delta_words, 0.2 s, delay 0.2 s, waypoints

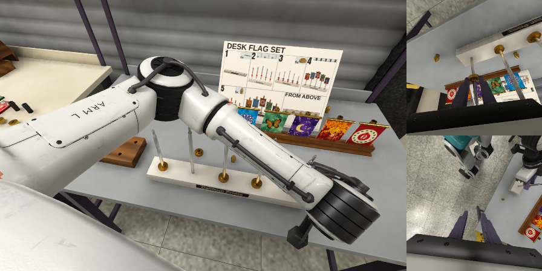R 425 220 -23, 0 100 0, -8 0 100, 38. L 255 429 253, 31 72 62, -89 0 45, 29. Base. Head 25 48. Camera 559, 0 74 67, 100 0 0

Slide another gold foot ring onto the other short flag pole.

R right 0 ccw 1 L down 10 close 28 B500500500 E499500
